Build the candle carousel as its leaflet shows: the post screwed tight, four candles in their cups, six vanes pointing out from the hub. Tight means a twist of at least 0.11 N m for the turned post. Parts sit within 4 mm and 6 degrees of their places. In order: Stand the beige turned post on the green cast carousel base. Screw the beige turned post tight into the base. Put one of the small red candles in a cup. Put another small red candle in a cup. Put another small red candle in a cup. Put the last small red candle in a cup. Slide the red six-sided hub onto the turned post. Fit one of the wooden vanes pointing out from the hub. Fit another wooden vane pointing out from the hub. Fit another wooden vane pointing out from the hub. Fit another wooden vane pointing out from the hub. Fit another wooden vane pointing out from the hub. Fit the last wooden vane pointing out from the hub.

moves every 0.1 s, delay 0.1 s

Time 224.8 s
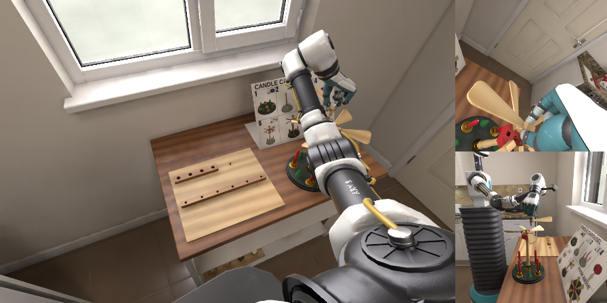C549 R583611398504599489599497515000t515537624i516559625m506545563r490543556l478542551e553593324 E472549

R501509497
R502515496502501499500
R501518496503502499500
R501516496502501499500
R500511497
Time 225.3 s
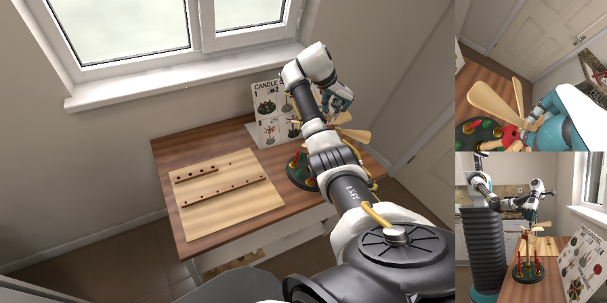C549 R584618397505600491599496512000t515537624i516559625m506545563r490543556l478542551e555596322 E472549

R499505498
hold
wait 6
R500499498
R500500498500501500500
R500501498
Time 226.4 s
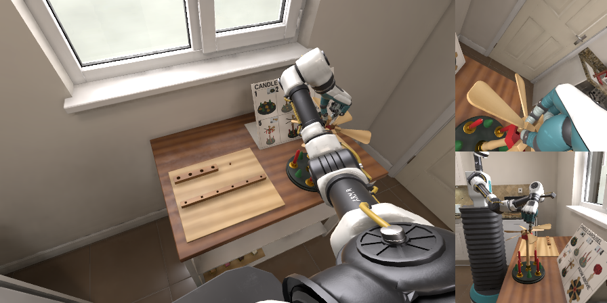C549 R584621397505600492599496512000t515537624i516559625m506545563r490543556l478542551e555598320 E472549

R499500498
R498499497
R498499497500499500500
R499499498497497502500
R500499499494496504500
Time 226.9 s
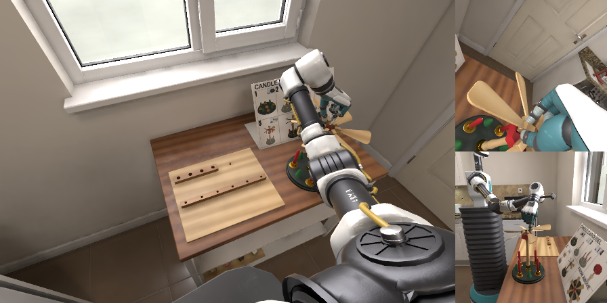C549 R584622396505599491599496512000t515537624i516559625m506545563r490543556l478542551e555598320 E472549

R501498501492497505500t502511497i502490497
R502499502492500506500
R501500502494502504500
R501501500496503502500
R500500499498502501500
